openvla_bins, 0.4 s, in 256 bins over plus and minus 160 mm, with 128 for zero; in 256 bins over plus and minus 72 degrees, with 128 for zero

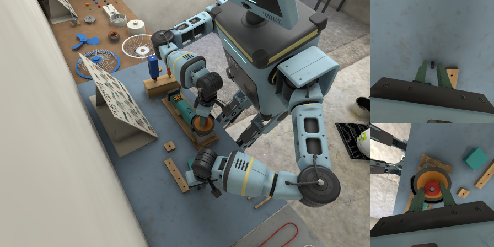R 79 -15 925, -3 59 81, -38 74 -55, 39. L 57 248 858, -3 60 80, -96 21 -19, 25. Base. Camera 861, 3 -59 -81

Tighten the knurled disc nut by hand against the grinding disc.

129 128 128 127 150 158 83 128 128 128 128 128 128 58 128 128 128
